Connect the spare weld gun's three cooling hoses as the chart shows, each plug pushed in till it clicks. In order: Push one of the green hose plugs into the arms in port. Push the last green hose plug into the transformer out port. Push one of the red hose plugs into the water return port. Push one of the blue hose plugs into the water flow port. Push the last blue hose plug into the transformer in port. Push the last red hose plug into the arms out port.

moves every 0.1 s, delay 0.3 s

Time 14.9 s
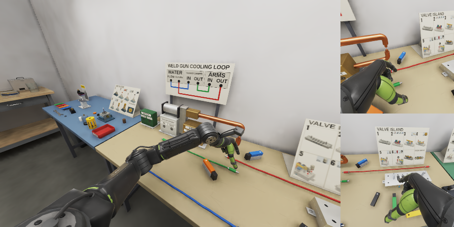C526 R628582268463586536585514552072t515488623i515606624m506544575r490540566l479539560e620565165 L576605346546583468444500417050t515498624i515411623m506456575r490460566l479461560e470597334 E534525

L501509506t501489492i501503498
L501510506t500494499
L501511505t500495498i501507498m500500498r500500499l500500499
L501510505t500500499i500503501m500500499l500501500
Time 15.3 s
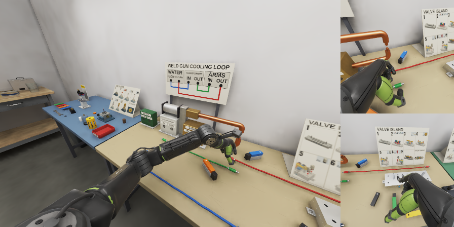C526 R628582268463586536585514551072t515488623i515606624m506544575r490540566l479539560e620565165 L577610349546583468444500417027t517484608i516427608m506456575r490460566l479461560e470598333 E534525

L500510504t500498499i500502501
L500511503t500495499i500505499r500500499l500500499
L500512502t500499500i500499500m500500501r500500501l500499500
L500512502r500500501
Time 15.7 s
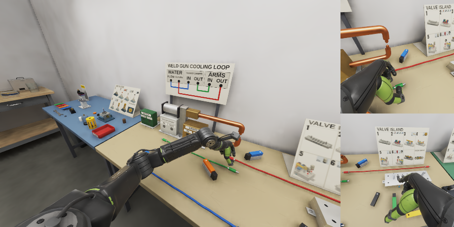C526 R628582268463586536585514551072t515488623i515606624m506544575r490540566l479539560e620565165 L578615352546583468444500417020t517478606i517430607m506456573r490460566l479461559e471600332 E534525

L499511502t500502501l500500501
L499511501i500499500
L499512500
L499512500
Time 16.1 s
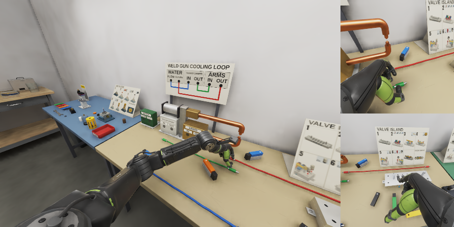C526 R628582268463586536585514551072t515488623i515606624m506544575r490540566l479539560e620565165 L579620353546583468444500417018t517476606i517430607m506456574r490460566l478460559e471602331 E534525

L498509500
L498506500
L499503500
L499501500
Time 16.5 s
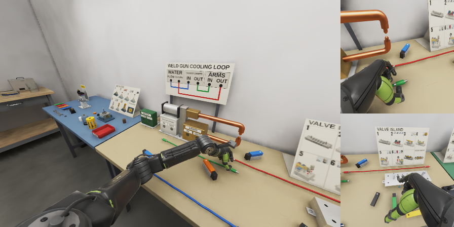C526 R628582268463586536585514551072t515488623i515606624m506544575r490540566l479539560e620565165 L579626353546583468444500417019t517477607i517429607m506456574r490460566l478461560e470604330 E534525

hold
hold
hold
L501506500t500498500i500501500r500500499
L504512501500499500500t500495499i500504499m500500498r500500498l501500498
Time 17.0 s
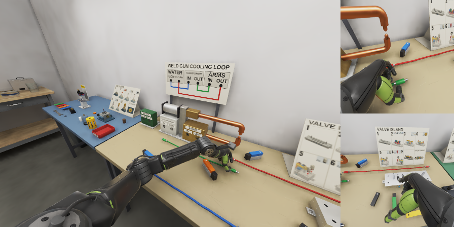C526 R628582268463586536585514551072t515488623i515606624m506544575r490540566l479539560e620565165 L579627353546583468444500417019t517477607i517429607m506456574r490460566l478461560e470605329 E534525

L505516501t500498500i500501500m500500499r500500499l501500500
L504515501t501496499i501504499m500500498r500500499l501500499
L501516500t500501500i500501500m500500501r500500501l500500501
L499515500t500498499i500504499m500500499r500500499l500500499
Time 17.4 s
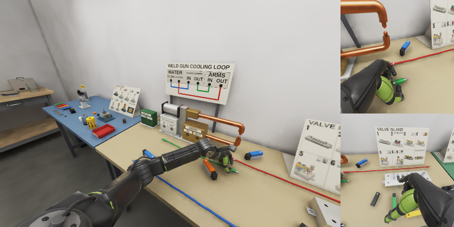C526 R628582268464586536585514551072t515488623i515606624m506544575r490540566l479539560e620565165 L580631353546583469444499417015t517474606i517432607m506456573r490460565l479461559e471606328 E534525

L499509500t500502501i499498501m500500502r500500501l500500501
Lt501497501i501504501
Lt501497501m500500502
Lt500496500
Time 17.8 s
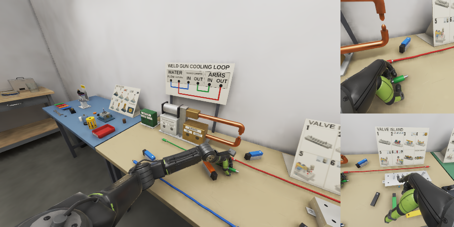C526 R628582268464586536585514552072t515488623i515606624m506544575r490540566l479539560e620565166 L581637354547583469445500417012t517473606i517434607m506456572r490460564l479461558e472608327 E534525

Lt500497500i500505500
L498506499499500500500t500497500i500505500
Li500505500
Lt500497500i500499500
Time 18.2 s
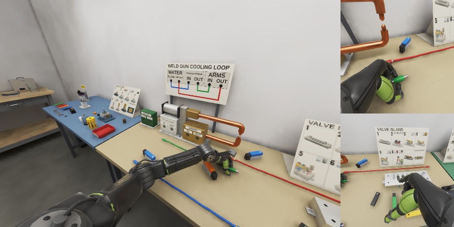C526 R628582268464586536585514552072t515488623i515606624m506544575r490540566l479539560e620565166 L581637354546583470445500417008t517470607i518437608m506457573r490460565l479461558e473608327 E534525

Lt500500499i500502499
Lt500497497i501506497m500500499r500499499l500500499
Lt501494496i502509496m500500497r500500497l500500498
Lt501493497i502509496m500500497r500500497l501500498
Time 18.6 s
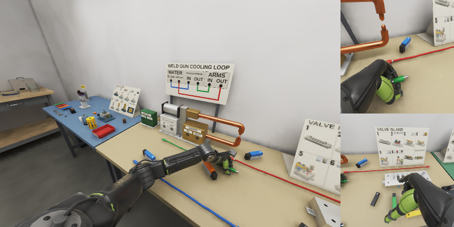C526 R628582268464586536585514552072t515488623i515606624m506544575r490540566l479539560e620565166 L581637354546583470445500417004t517467607i518439608m506457573r490460565l479461559e473608327 E534525

Lt501493497m500500497r500500497l501499498
Lm500500497r500500497l501499498
Li501508497m500500497l500500498
Lt500493497m500500497r500500497l500500498
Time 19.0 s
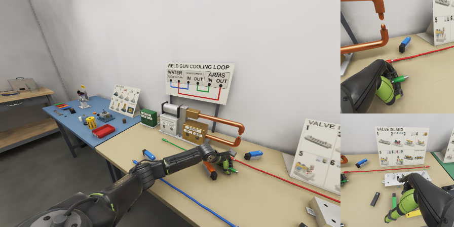C526 R628582268463586536585514551072t515488623i515606624m506544575r490540566l479539560e620565166 L581637354546583470445500417003t518467606i519442607m506457570r490460562l479461556e472608327 E534525

hold
L497501500t500490496i501511495m500500497r500499497l500499498
L494489502499498501500t501483491i503517490m500499498e497493505
L489476507499496502500t502479488i504520487
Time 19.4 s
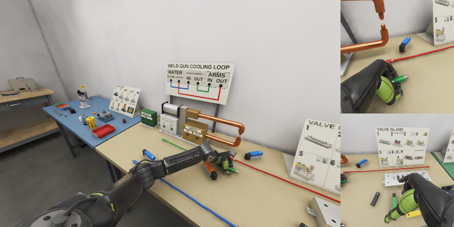C526 R628582268463586536585514552072t515488623i515606624m506544575r490540566l479539560e620565166 L581637354546583469444500417003t518467606i519442608m506457566r490460560l479460554e472608327 E534525

L482465516498492502500m500499499r499499499l500499499
L473464522498487502500
L467468526498484502500i504520487
L464474527497483501500m500500499r500499499
